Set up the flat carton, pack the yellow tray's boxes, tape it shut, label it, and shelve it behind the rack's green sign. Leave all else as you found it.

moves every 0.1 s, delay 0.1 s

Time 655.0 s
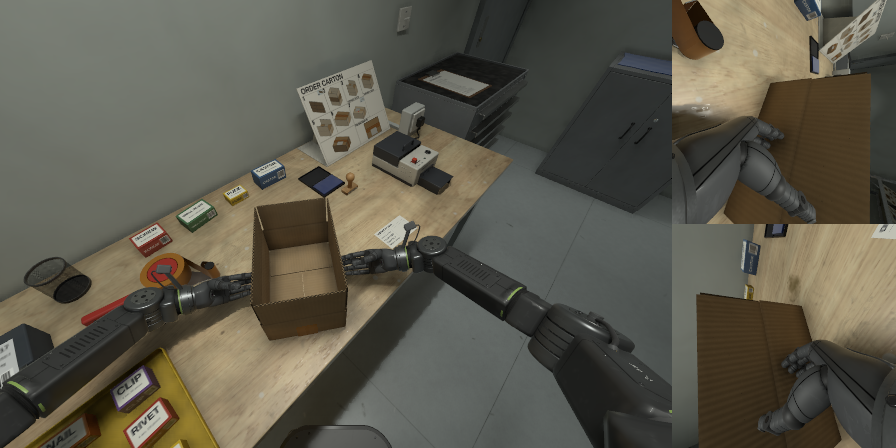C548 R511636340410478461459573555064t512502604i518578605m504578605r490578602l476579590e591601280 L449636326597477503485427433080t512510603i518411604m502400603r490410602l477412586e389598242 E500549

R523479503502499499500t500499500 L478480494502502502500m502510502
R521476502503498497500 L480478493505503504500
R517476503506498494500 L483479492509506506500
R513476503508498491500 L486481491513508509500
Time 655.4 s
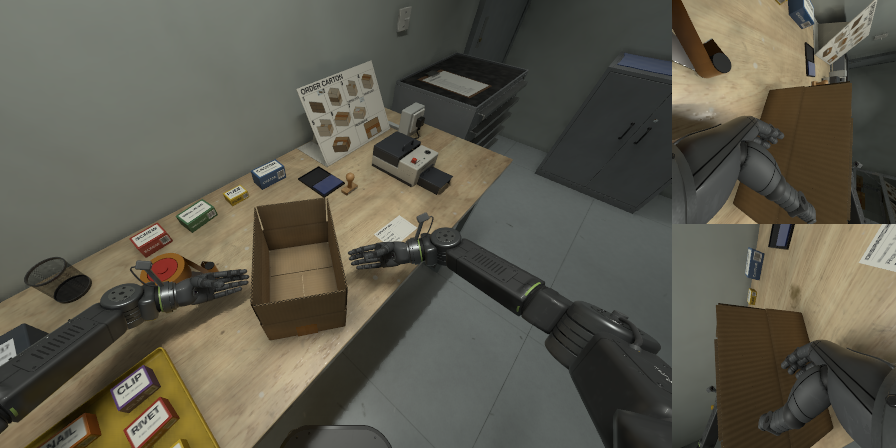C548 R518629341410482459460572556063t512502604i518577605m504578605r490578602l476579590e597597280 L442630324598481499486430430080t512510603i518411604m503409605r490410602l477412586e385592240 E500549

R510477503510497490500 L488482490515509510500m500501500
R509478502511497489500 L488483489516509511500
R508479501511497489500 L490484489516509511500
R508479501511497489500 L491485490517509511500
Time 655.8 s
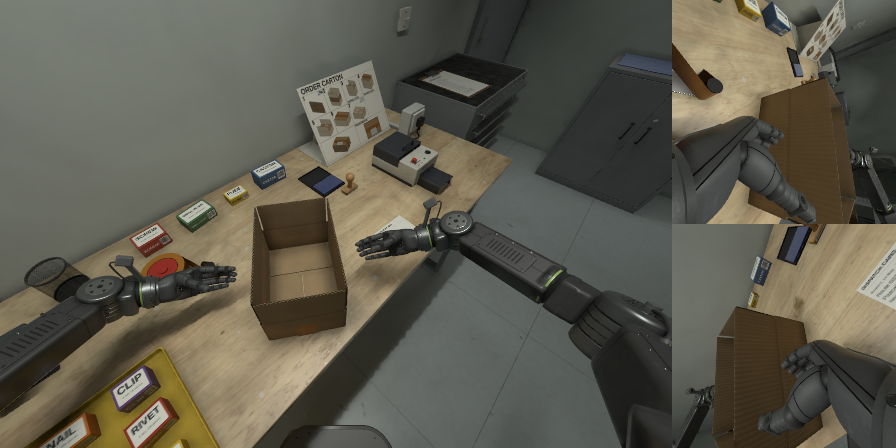C548 R521622342410498456467570563063t512501604i518577605m504578605r490578602l476579590e603590281 L438625321599495487486441420080t513510603i518411604m503410605r490410602l477412586e382587238 E500549

R507479501511497489500 L492485491517509511500
R507479500511497489500 L492486491516509511500
R506479500511497489500 L493486492516510511500
R507479500511497489500e510477505 L495486492516510511500
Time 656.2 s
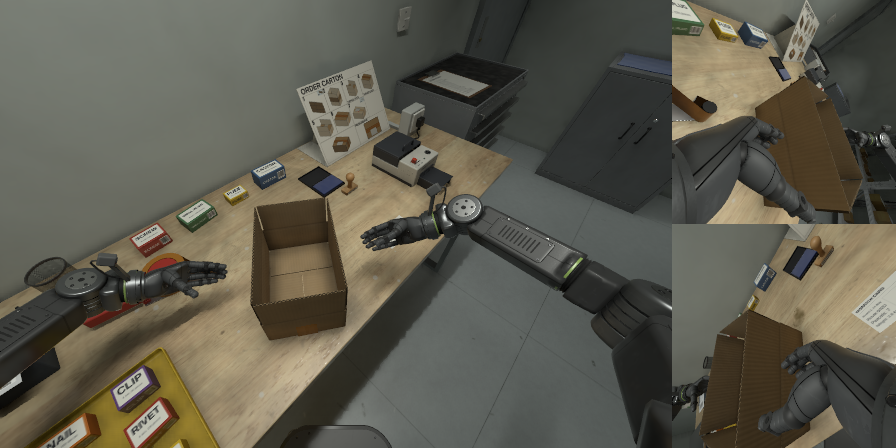C548 R523616343413515454474565571063t512501604i518577605m504578605r490578602l476579590e607584282 L435621318597511477484455412080t512510603i518411604m503410605r490410602l477412586e379582237 E500549

R506479500510497488500 L495486493516509511500
R505480500510497488500 L495487494516509511500
R504482500510497489500 L495488495516509511500
R503483499511497489500 L496488496516509511500
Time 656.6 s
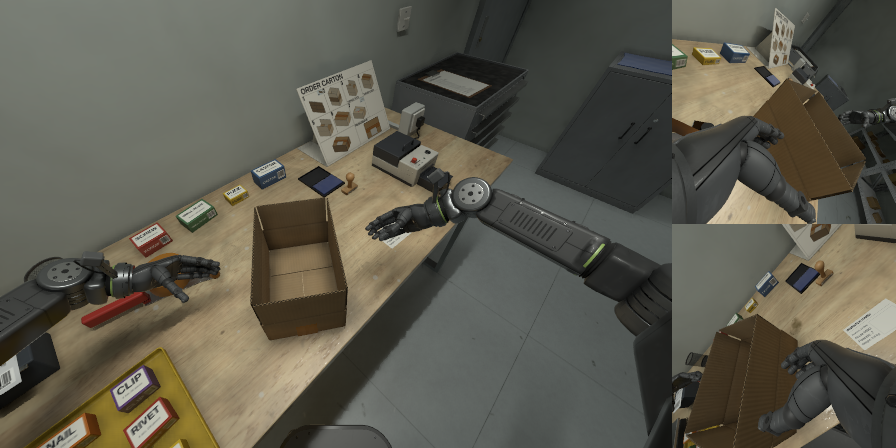C548 R525610343417532454480560578063t512501604i518577605m504578605r490578602l476579590e610576283 L433617316592528471480469407080t512510603i518411604m503410605r490410602l477412586e377578236 E500549

R503484499511497489500 L497488496516509512500
R504484499511497489500 L498488497516509512500
R505486500511497489500 L500489497516510511500e496488502
R505487500511497489500 L500489498516510511500
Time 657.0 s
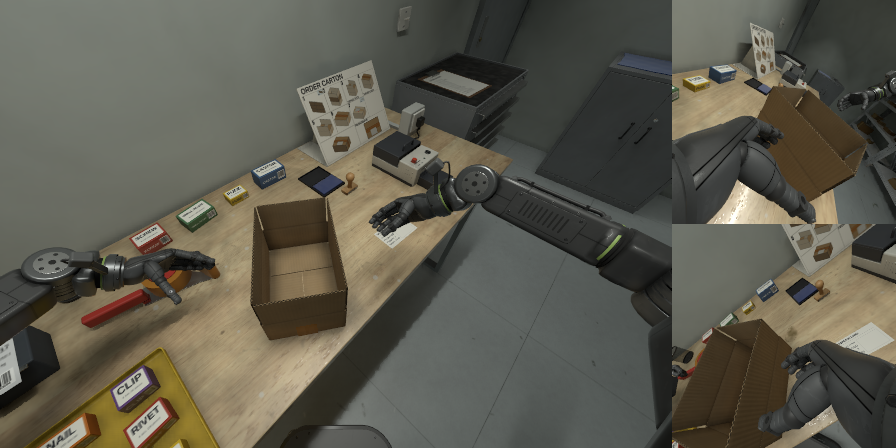C548 R526606343424548456484552584063t512501604i518577605m504578605r490578602l476579590e611571284 L432614316583545468473484405080t512510603i518411604m503410605r490410602l477412586e376573236 E500549

R505488499511497488500 L500489499516509511500
R505488498510497488500 L499488500516509511500
R505488497510497488500 L499488501516509511500
R504488498510497489500 L499488501516509511500
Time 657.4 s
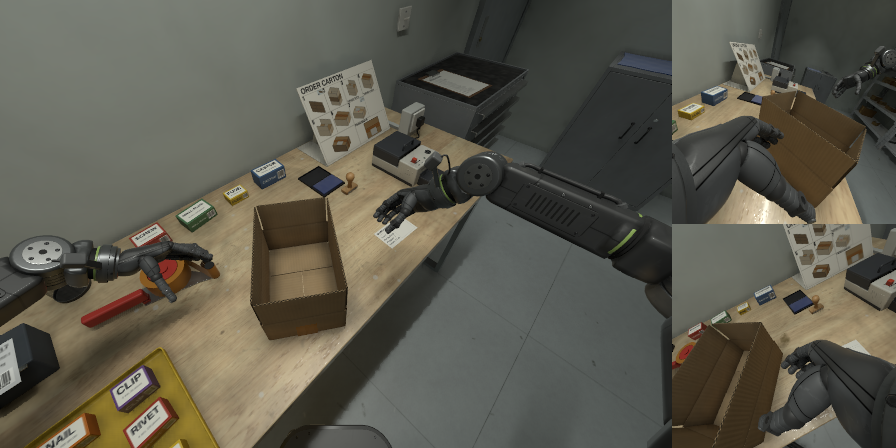C548 R528602343433563460488543589063t512501604i518577605m504578605r490578602l476579590e612567284 L432611316573561470464497407080t512510603i518411604m503410605r490410602l477412586e375570236 E500549

R504488498511497489500 L499489502516509512500
R504488498511497489500 L499490502516509512500
R504488498511497489500 L499490502517509511500
R505488498511497489500 L498490502516509511500
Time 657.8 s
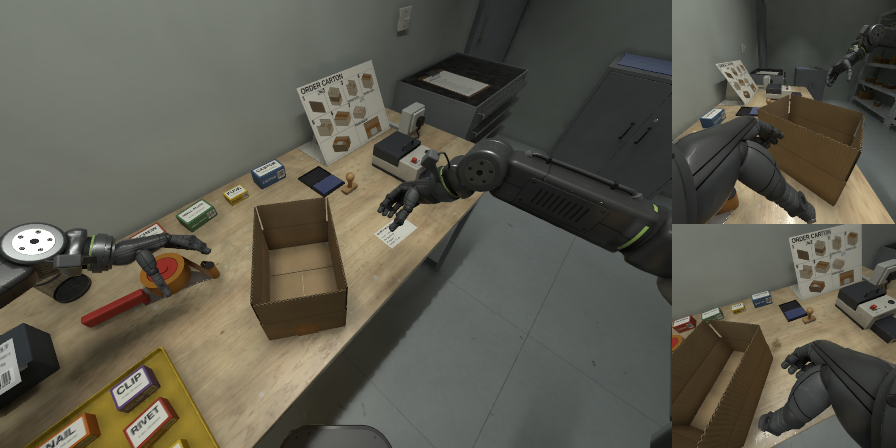C548 R529599343443575467490533594063t512501604i518577605m504578605r490578602l476579590e613563284 L431608317561575476454508411080t513510603i518411604m503410605r490410602l477412586e375568237 E500549

R505490498510497489500 L498490503516509511500
R505491498510497489500 L498490504516509511500e499493503
R504492497510497488500 L498491505516509511500
R503492497511497488500 L498491505517509511500
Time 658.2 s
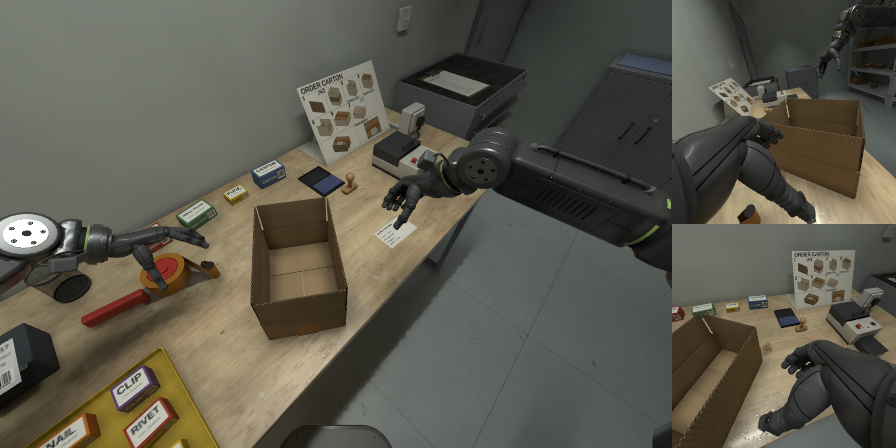C548 R531597343454585475490523597063t512501604i518577605m504578605r490578602l476579590e613561285 L429606320549586485444517419080t513510603i518411604m503410605r490410602l477412586e374567237 E500549

R503492497511497488500 L498491505516509512500
R503493496511497489500 L498491506516509512500
R504493496511497489500 L497491506516509512500
R504494495510497489500 L498492507516509511500
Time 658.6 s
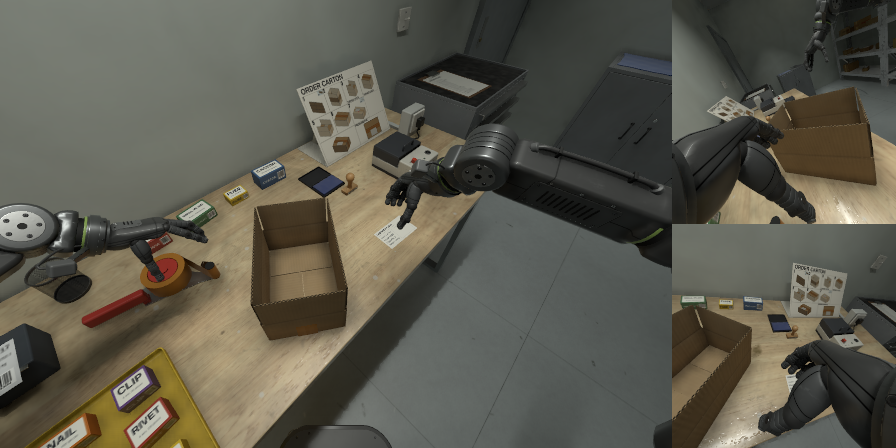C548 R532595343467593485489512599063t512501604i518577605m504578605r490578602l476579590e613559285 L428603322536593497433523429080t513510603i518411604m503410605r490410602l477412586e374566238 E500549

R504494495510497489500 L498492508516509511500
R504495496510497489500 L499493508516509511500
R503496497509497491500 L499494507513507509500
R502498498507498493500 L500496505510505507500e499494503
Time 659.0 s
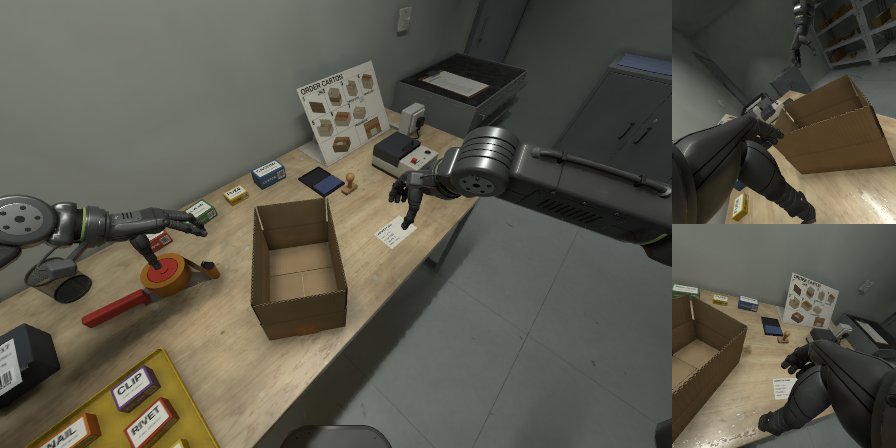C548 R534593342479598495487503599063t512501604i518577605m504578605r490578602l476579590e613557285 L427601326524596510424526441080t513510603i518411604m503410605r490410602l477412586e374565239 E500549

L500497502506503504500
hold
R501500498
hold
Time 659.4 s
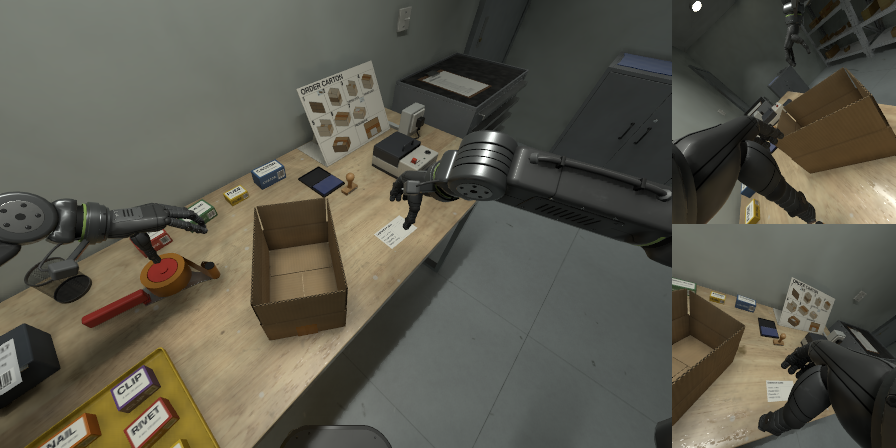C548 R534593342482598498486500599063t512501604i518577605m504578605r490578602l476579590e613557285 L427601327521597515421526444080t512510603i518411604m503410605r490410602l477412586e374564239 E500549

hold
hold
hold
hold
R502500499
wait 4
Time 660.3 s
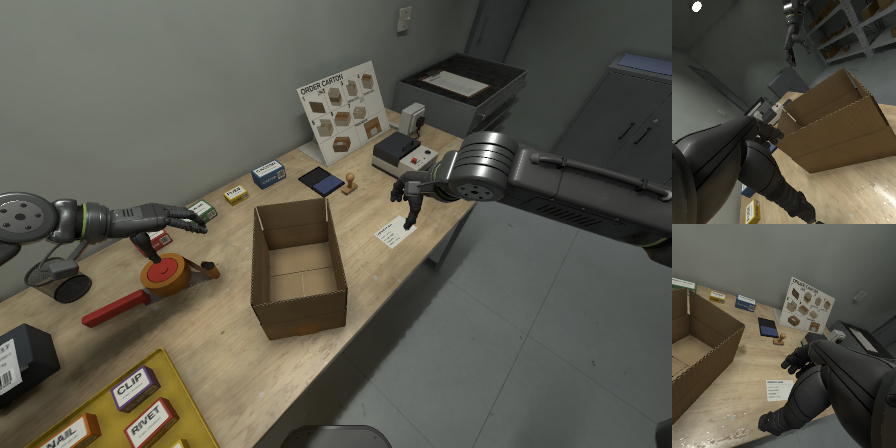C548 R534593342482598498486500599063t512501604i518577605m504578605r490578602l476579590e613557285 L427601327521597515421526444080t513510603i518411604m503410605r490410602l477412586e374564239 E500549

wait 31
B498502505
B493505515
B486510529
B479515542
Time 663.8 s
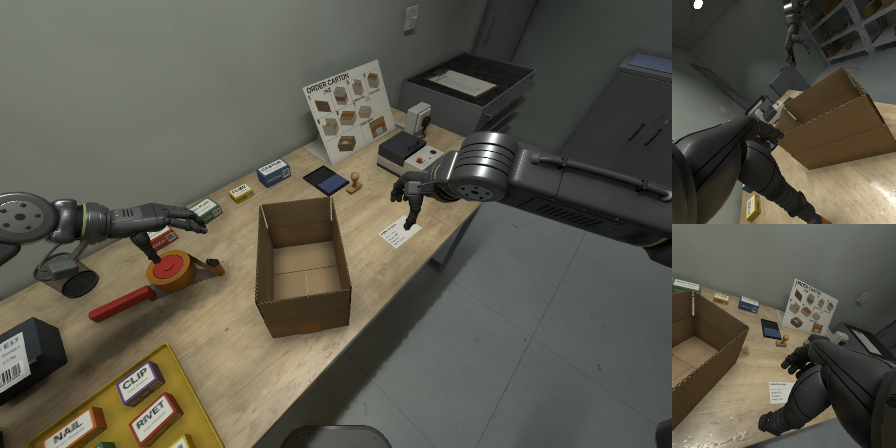C548 R534594342482598497486500599063t512501604i518577605m504578605r490578602l476579590e612557283 L426601326521597514421525444080t513510603i518411604m503410605r490410602l477412586e373564237 E500549

B474518553
L496499495 B469521562
B465523569
B462525575
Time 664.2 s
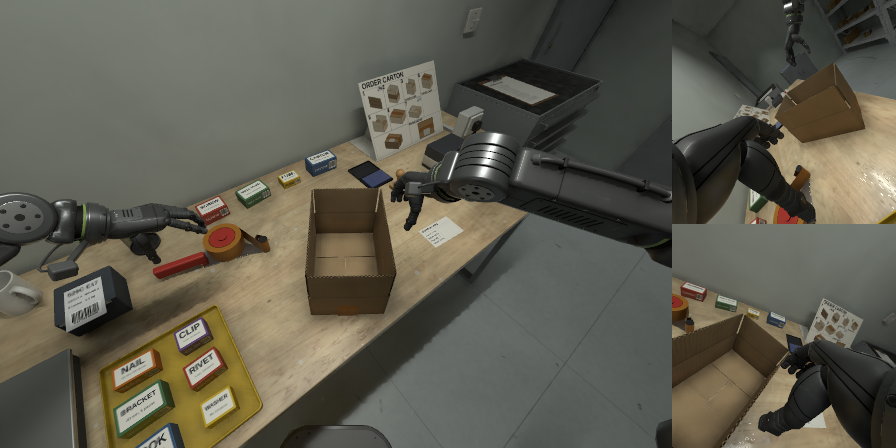C548 R534593342482598498486500599063t512501604i518577605m504578605r490578602l476579590e614557284 L427601327521597515421526444080t512510603i518411604m503410605r490410602l477412586e374564239 E500549

B461526578
B461526579
B462525577
B464524572
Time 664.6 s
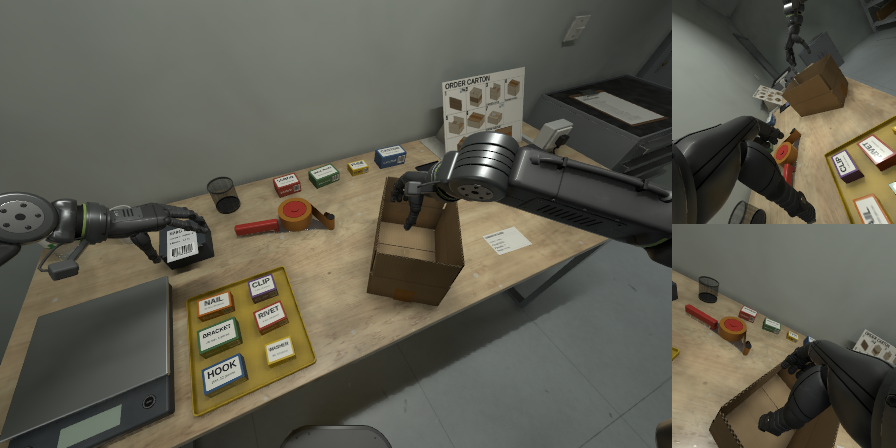C548 R535593342483598498486500599063t512501604i518577605m504578605r490578602l476579590e614557285 L427601327522596515421526444080t512510603i518411604m503410605r490410602l477412586e375564239 E500549

R503500499500500500500 B467522565
R503500500 B472519557
B477516547
B483512535
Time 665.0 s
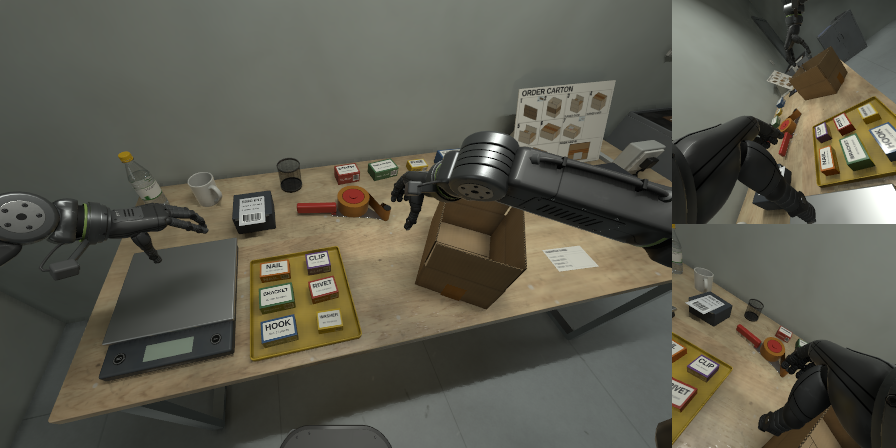C548 R535593343483598498486500599063t512501604i518577605m504578605r490578602l477579590e614557286 L427601327522596515421526444080t513510603i518411604m503410605r490410602l477412586e375564240 E500549

B490507521
B496503509
hold
hold
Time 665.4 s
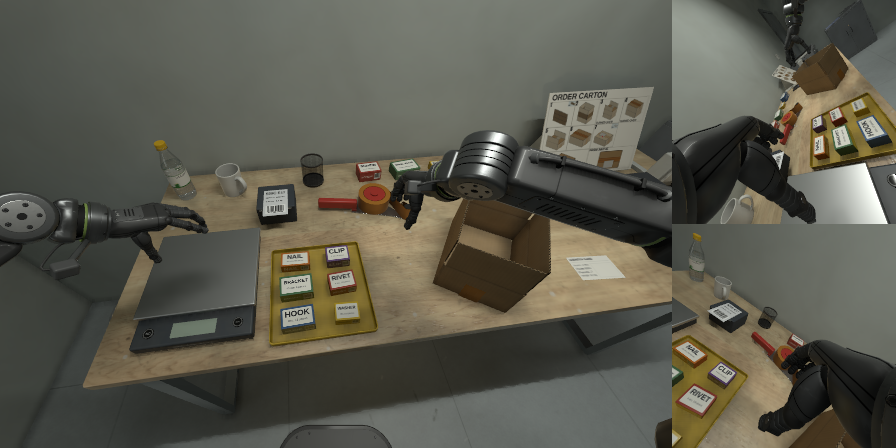C548 R535593343483598498486500599063t512501604i518577605m504578605r490578602l476579590e614557285 L427601327521597515421526444080t513510603i518411604m503410605r490410602l477412586e374564240 E500549

hold
hold
hold
hold
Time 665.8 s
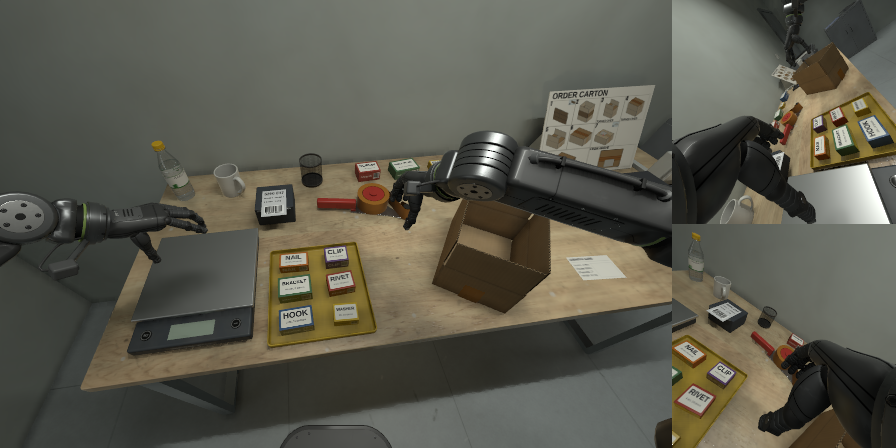C548 R534593342483598498486500599063t512501604i518577605m504578605r490578602l476579590e613557285 L427601327521597515421526444080t513510603i518411604m503410605r490410602l477412586e374564239 E500549

hold
hold
hold
hold
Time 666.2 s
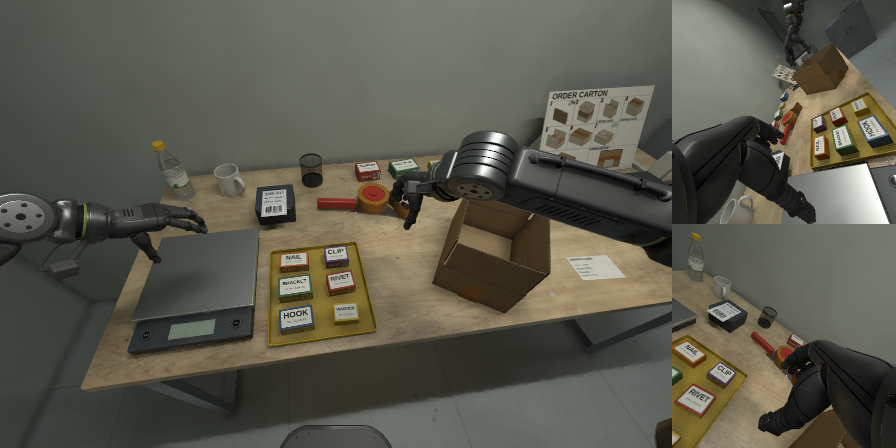C548 R534593342483598498486500599063t512501604i518577605m504578605r490578602l476579590e613557285 L427601327521597515421526444080t512510603i518411604m503410605r490410602l477412586e374564239 E500549

hold
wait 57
R490505501m500499500
R478511504499500501500
R462519508
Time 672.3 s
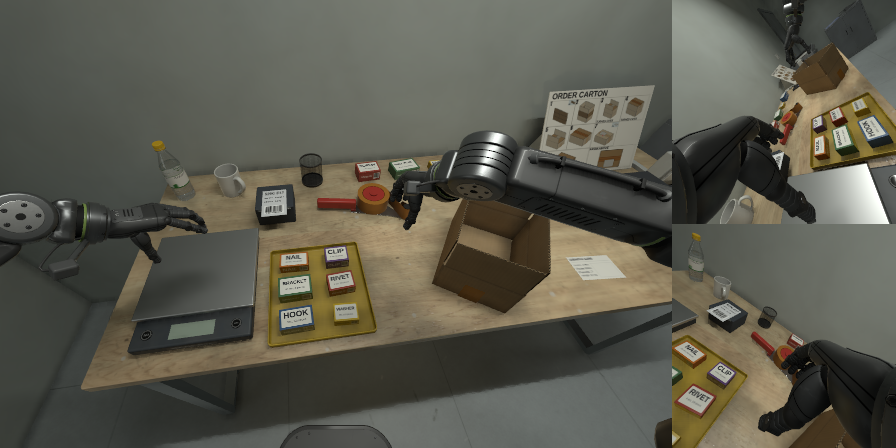C548 R533594343483598498486500599063t512501604i518577605m504577605r490578602l476579590e611558287 L427601327521597515421526444080t513510603i518411604m503410605r490410602l477412586e374564239 E500549

R451525512498500501500
R445529513498500502500
R444531512498500502500e453518531
R445531511498501502500
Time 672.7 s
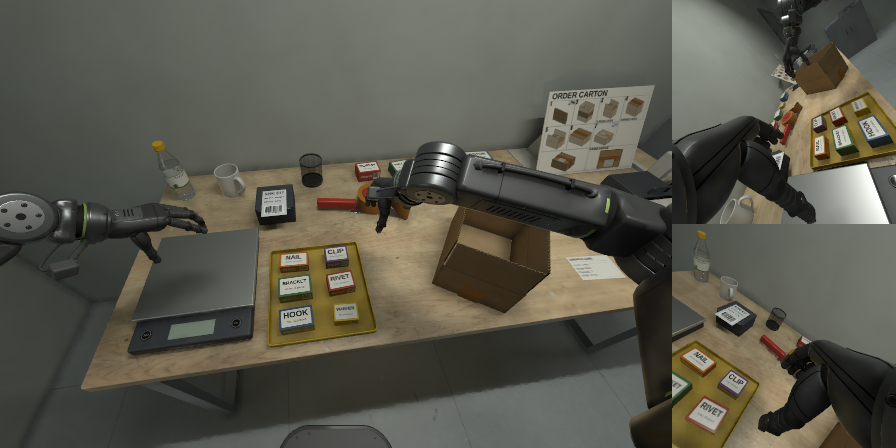C548 R517602347481598495486503599063t512501604i518577605m504577605r490578602l476579590e598564298 L427601327521597515421526444080t513510603i518411604m503410605r490410602l477412586e374564239 E500549

R447530510
R450530509499500502500
R454529509499500502500
R459530507498500502500
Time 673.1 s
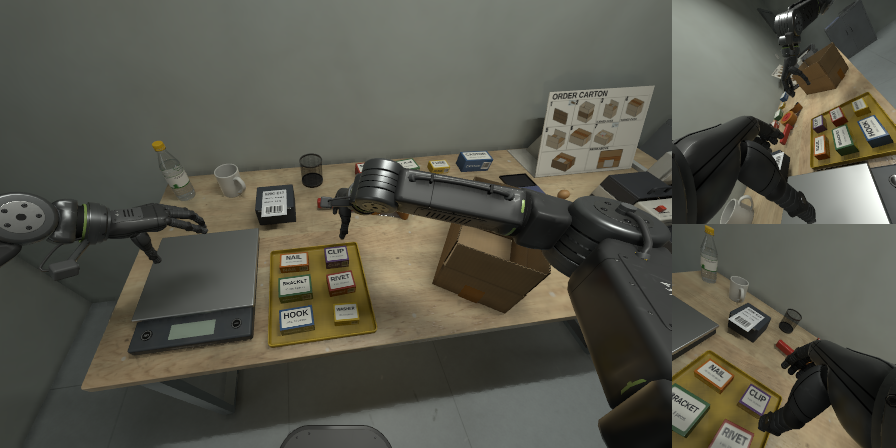C548 R500613350480598492486505599063t512501604i518577605m504577605r490578602l476578590e582570305 L427601327521597515421526444080t512510603i518411604m503410605r490410602l477412586e374564239 E500549

R463529505498501502500e463515508
R467530504498501502500
R469530504499501502500
R472531503499500502500
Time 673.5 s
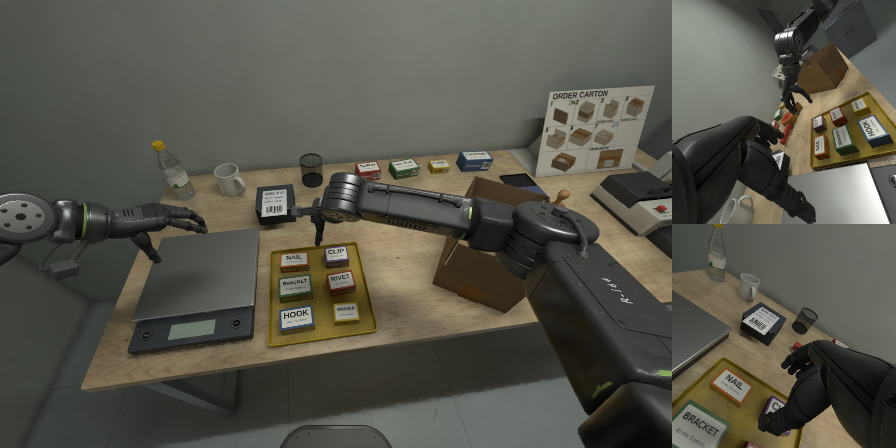C548 R487622352478597489487508599063t512501604i518577605m504577605r490578602l476578590e571575307 L427601327521597515421526444080t513510603i518411604m503410605r490410602l477412586e374564239 E500549

R475531502
R478533502500500502500
R480533502500500502500
R482534502e474514496
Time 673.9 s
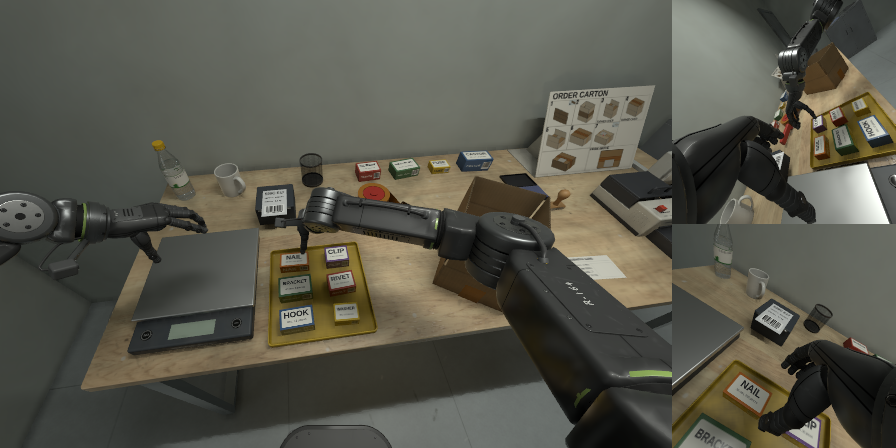C548 R479633353477596488486509599063t512501604i518577605m504577605r490578602l477578590e562581306 L427601327521597515421526444080t512510603i518411604m503410605r490410602l477412586e374564239 E500549

R485532502499500501500
R489526501
R493519499
R497511498
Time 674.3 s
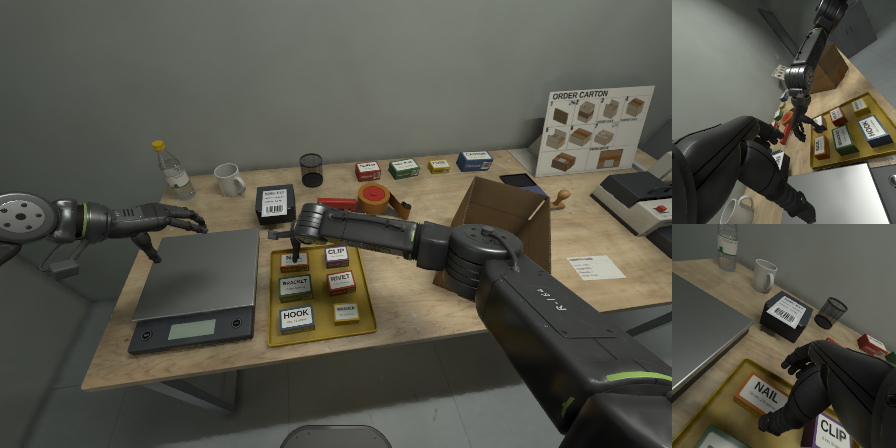C548 R474643354476596486486510598063t512501604i518577605m504577605r490578602l477578590e555584305 L427601327521597515421526444080t512510603i518411604m503410605r490410602l477412586e374564239 E500549

hold
hold
hold
hold
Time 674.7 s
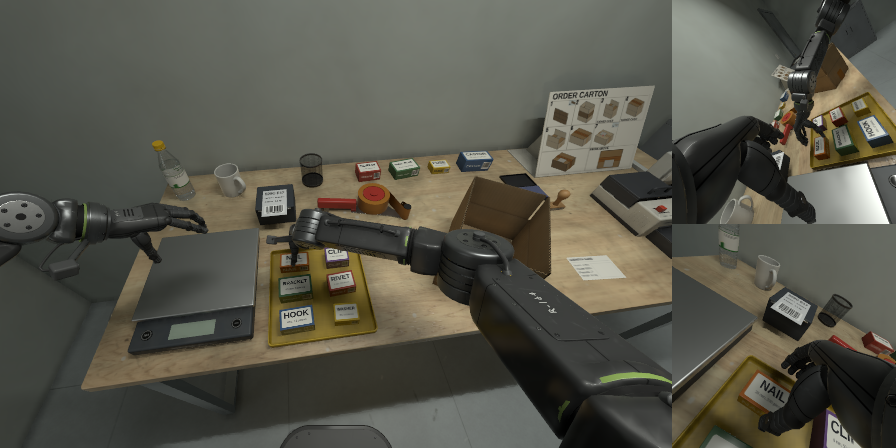C548 R473645354476596487486510599063t512501604i518577605m504577605r490578602l476578590e554585304 L427601327521597515421526444080t513510603i518411604m503410605r490410602l477412586e374564239 E500549

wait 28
R501507498
R502514498
R501522497
R501525497
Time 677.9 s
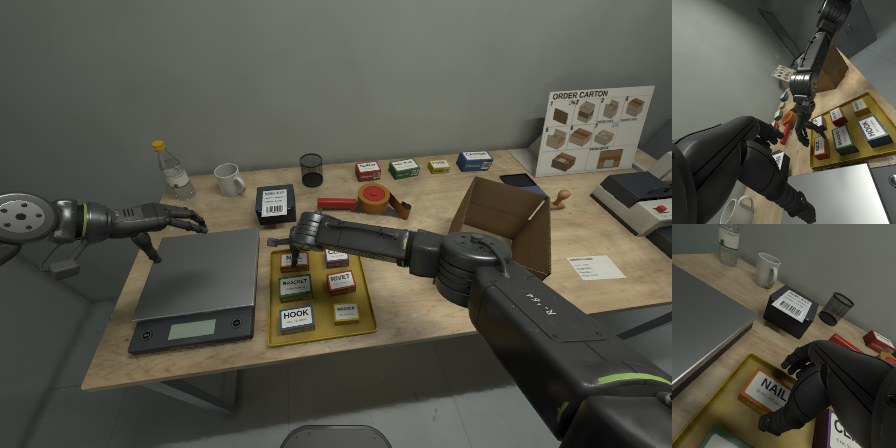C548 R473649354476596487486510598063t512501604i518577605m504577605r490578602l476578590e554587303 L427601327521597515421526444080t512510603i518411604m503410605r490410602l477412586e374564239 E500549

R501524498
R501519498
R501512498
R502507499
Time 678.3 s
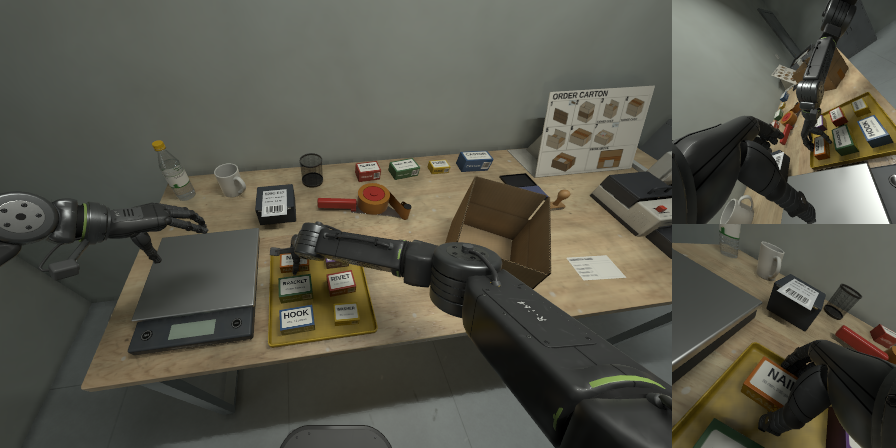C548 R473656353476596487486510598063t512501604i518577605m504577605r490578602l476578590e552590301 L427601327521597515421526444080t513510603i518411604m503410605r490410602l477412586e374564239 E500549

hold
hold
hold
hold
R501501500t500502500i500499500m499498500r500498500l500499501
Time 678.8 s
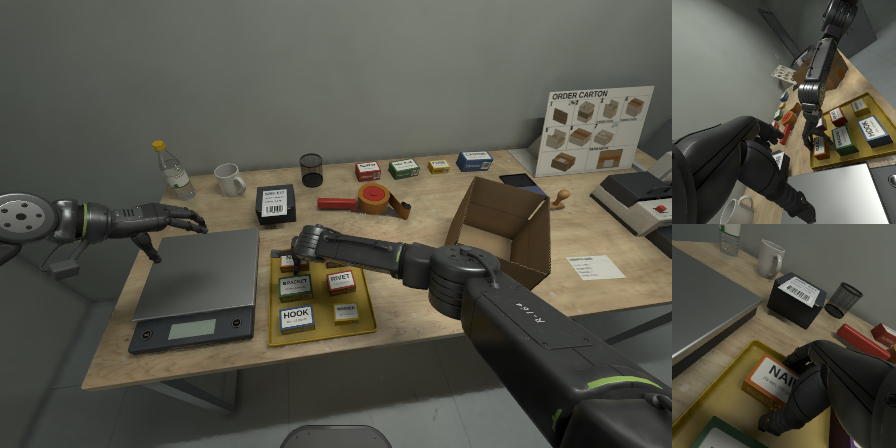C548 R473657354476596487486510599063t512501604i518577605m504576605r490578602l477578590e551591301 L427601327521597515421526444080t512510603i518411604m503410605r490410602l477412586e374564239 E500549

R501501501t500506500i500495500m499495500r500495500l500495501
Rr500495500l500496501
Rt500506500i500495500m500495500r500495500l500494501
Rt500505500i500495500m500495500r500495500l500494500
Rt500505500i500495500m500495500r500495500
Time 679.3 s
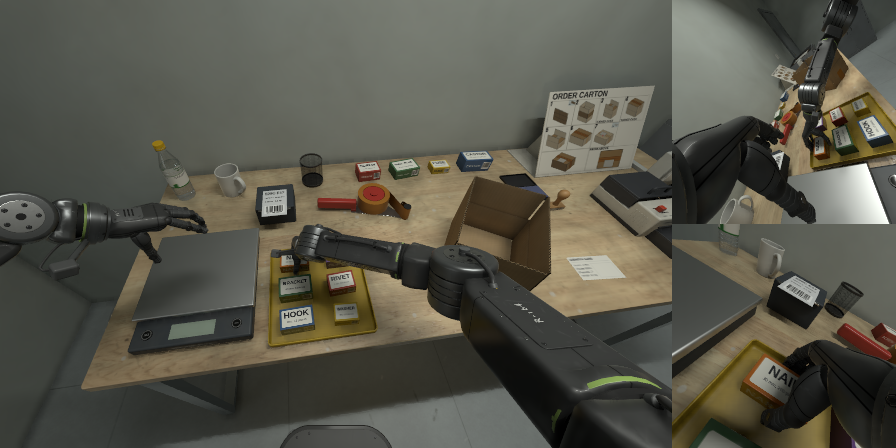C548 R473658354476596487486510599051t512508604i518572605m503570605r490572602l477572592e551591301 L427601327521597515421526444080t513510603i518411604m503410605r490410602l477412586e374564239 E500549

Rt500505500i500495500m500495500r500495500l500496500
Rt500504500i500495500m500495500r500495500l500495500
Rt500499500i500495500m500501500r500495500l500495500
Rt501500500i500499500m500499500r500495500
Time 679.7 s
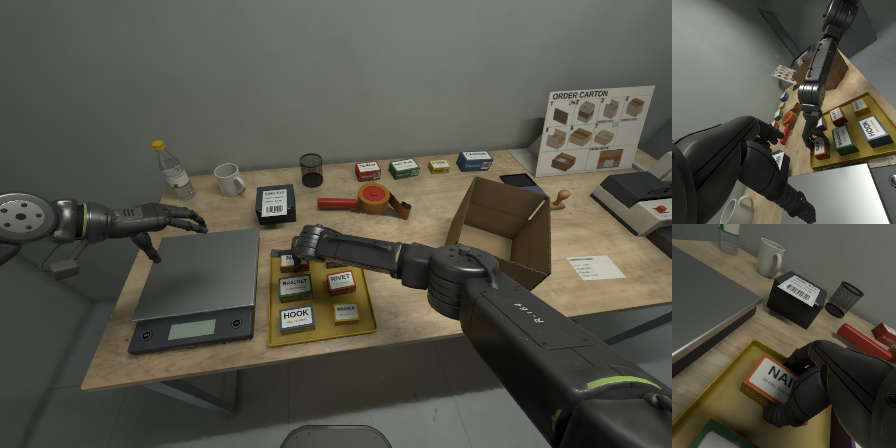C548 R473657354476596487486510599043t512511604i518566605m503566605r490566602l477566592e551591301 L427601327521597515421526444080t512510603i518411604m503410605r490410602l477412586e374564239 E500549

R501498499t501513498i500495499m500497499
Rt502527494i500489498m500493498r500498500
Rt503535491i500483497m500491498r500495499
Rt502532491i500483496
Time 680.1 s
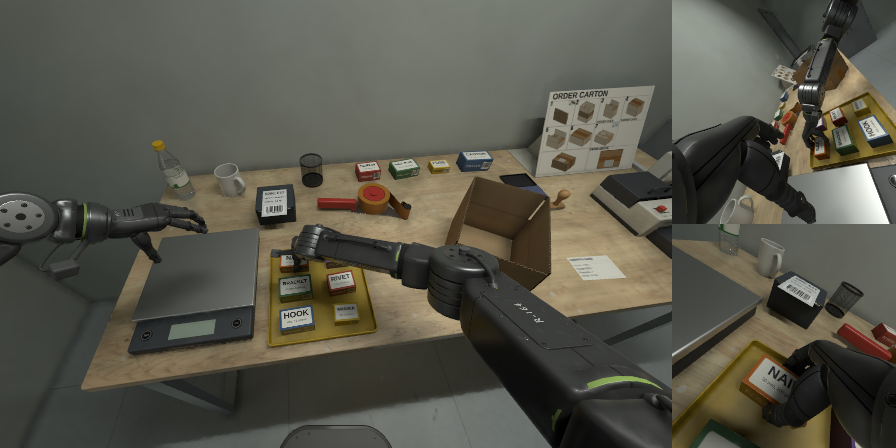C548 R473657354476596487486510599040t513512604i518565605m503565605r490565602l477563592e551591301 L427601327521597515421526444080t512510603i518411604m503410605r490410602l477412586e374564239 E500549

Rt502533491i499481496m501489498r500494499l500497500
Rt501532490
hold
Rt501533490l501498500
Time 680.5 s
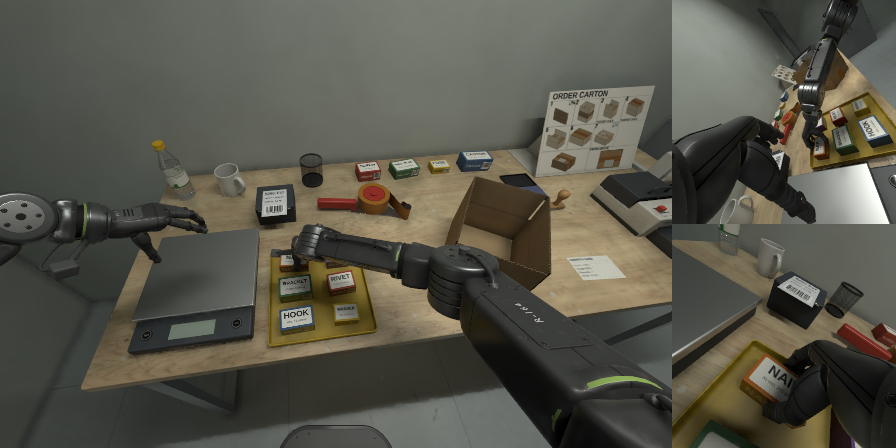C548 R473657354476596487486510599039t514513605i517565605m503565605r489564602l476562592e551591301 L427601327521597515421526444080t513510603i518411604m503410605r490410602l477412586e374564239 E500549

hold
hold
hold
hold
Rt500533489r501494499
hold
hold
hold
hold
hold
Rt499533490m500490497l500499500
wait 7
Rt498533490i501481496
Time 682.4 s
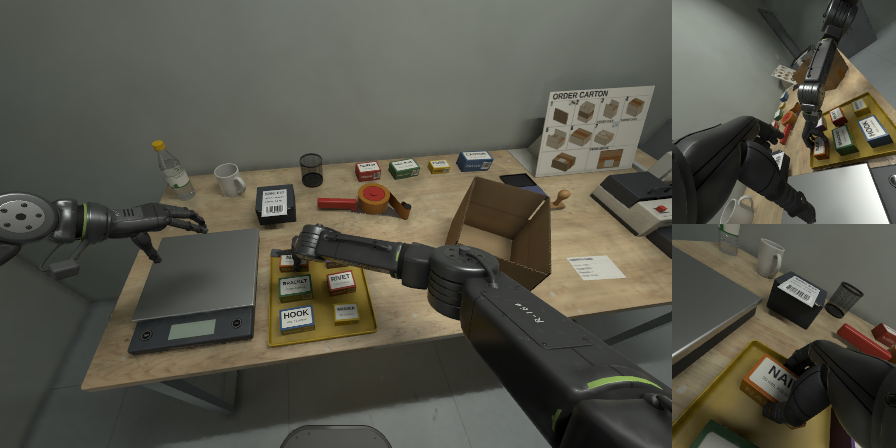C548 R473657354476596487486510599039t514513604i517565605m503564605r490563602l476562592e551591301 L427601327521597515421526444080t512510603i518411604m503410605r490410602l477412586e374564239 E500549

hold
hold
hold
hold
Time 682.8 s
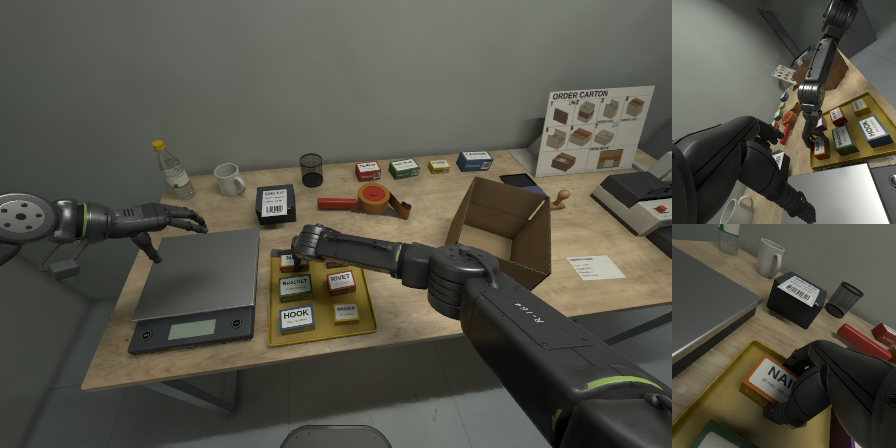C548 R473657354476596487486510599039t512512605i518564605m503564605r490564602l477562592e551591301 L427601327521597515421526444080t513510603i518411604m503410605r490410602l477412586e374564239 E500549

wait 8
R501496498
R501493498t501534490i499483496
R501486499
R502479500e505489506
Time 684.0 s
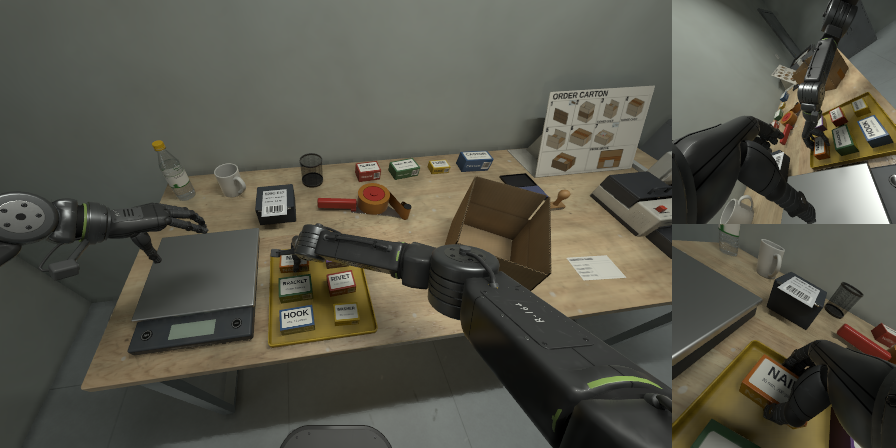C548 R473656354476596487486510599039t512512605i518564605m503564605r490564602l477562592e552590301 L427601327521597515421526444080t512510603i518411604m503410605r490410602l477412586e374564239 E500549

R501470500
R501463500
R503460500500502500500
R509460501500503500500
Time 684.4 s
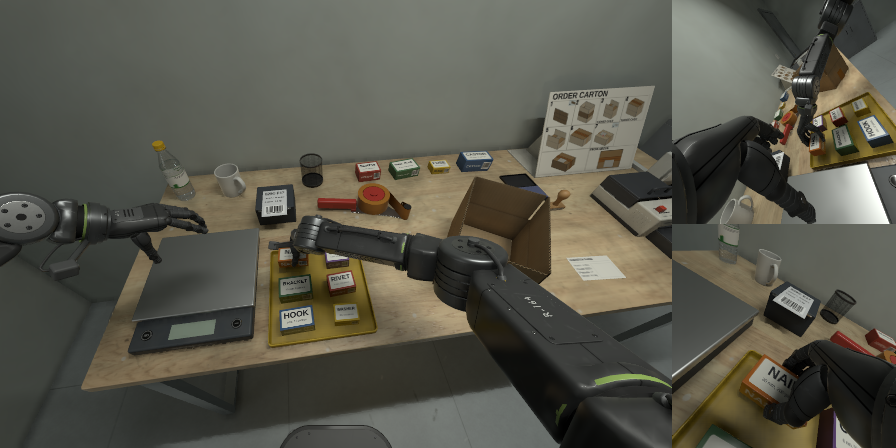C548 R473647354476596487486510599039t512512605i518564605m503564605r490564602l477562592e555585304 L427601327521597515421526444080t512510603i518411604m503410605r490410602l477412586e374564239 E500549

R522462502500505500500e523482508
R535463505500505500500
R548465507500506500500
R557467508499506500500
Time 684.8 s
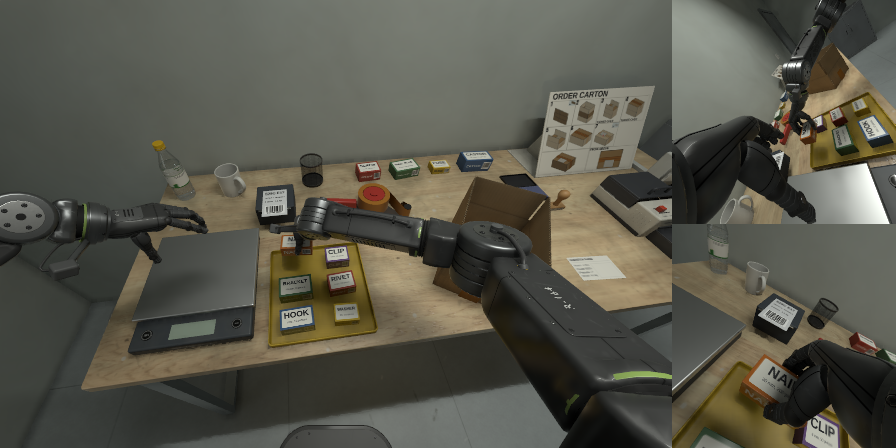C548 R480635356475596489492509599039t512512605i518564605m503564605r490564602l477562592e565580306 L427601327522597515421526444080t512510603i518411604m503410605r490410602l477412586e375564239 E500549

R563468509499506500500
R565469510499506500500e550481492
R563469509500507500500
R560469509500507500500
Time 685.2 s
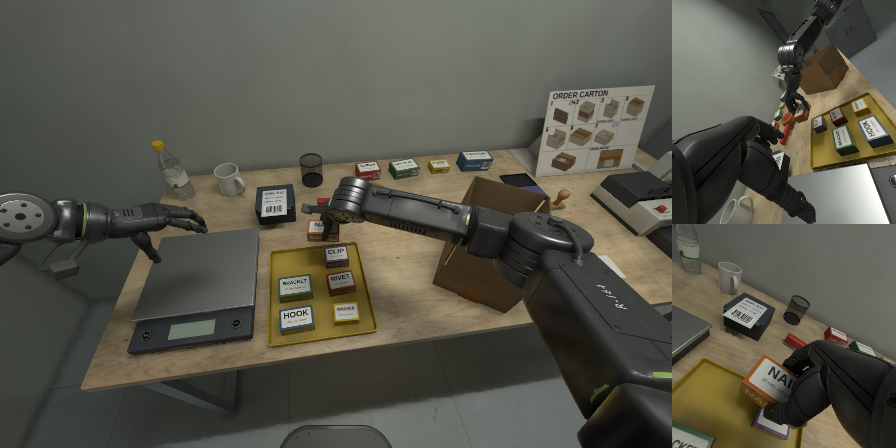C548 R500625359474596490499510600039t512512605i518564605m503564605r490564602l477562592e581574304 L427601327521597515421526444080t513510603i518411604m503410605r490410602l477412586e374564239 E500549

R557470507500508500500
R556469506500508500500e537481487
R557471505499508500500t502534490
R558472505499508500500
